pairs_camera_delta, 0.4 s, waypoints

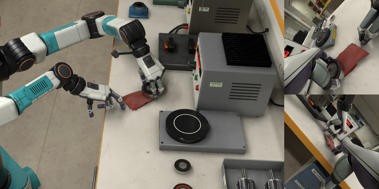R -125 53 1549, 24 78 57, 96 -27 -3, 93, tips 15 -10 122, 24 104 119, 6 105 123, -9 31 78, -18 32 70. L 32 -21 1604, 9 67 74, -58 -56 59, 59, tips 16 -10 123, 24 -86 123, 5 -82 123, -8 -28 64, -17 -31 56. Camera 1075, 5 -74 -67

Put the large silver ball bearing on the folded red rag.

R: position x=-1 y=+1 z=+0 grip=-1 thumb thumb_x=+0 thumb_y=+0 thumb_z=+0 index index_x=+0 index_y=-1 index_z=+0 middle middle_x=+0 middle_y=+1 middle_z=+0 ring ring_x=+0 ring_y=+0 ring_z=-1 little little_x=+0 little_y=+0 little_z=+1 | L: position x=-1 y=+2 z=+1 grip=-15 thumb thumb_x=+2 thumb_y=-44 thumb_z=-15 index index_x=-3 index_y=+24 index_z=-1 middle middle_x=+0 middle_y=+27 middle_z=-8 ring ring_x=+0 ring_y=+0 ring_z=-2 little little_x=+1 little_y=+0 little_z=+2
